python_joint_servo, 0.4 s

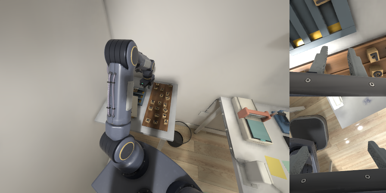R joints 33 -6 16 69 -19 110 -25, 296 -420 1234, 0 0 -100, 0 -100 0, 110. L joints 0 34 -23 90 -8 51 72, 488 354 871, 0 0 -100, 100 -8 0, 36. Torso joints 477. Base. Head 36 52. Camera 33 44 1484, 50 36 -79, 59 -81 0
right.servo_j([0.576, -0.111, 0.278, 1.200, -0.324, 1.925, -0.430])
right.gripper.move(0.110)
left.servo_j([-0.002, 0.599, -0.398, 1.577, -0.146, 0.896, 1.252])
left.gripper.move(0.036)
torso.move(0.477)
base.move(0.000, 0.000, 0.000)
head.move(0.630, 0.907)

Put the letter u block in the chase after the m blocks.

left.servo_j([-0.060, 0.637, -0.287, 1.563, -0.221, 0.913, 1.145])
head.move(0.628, 0.907)
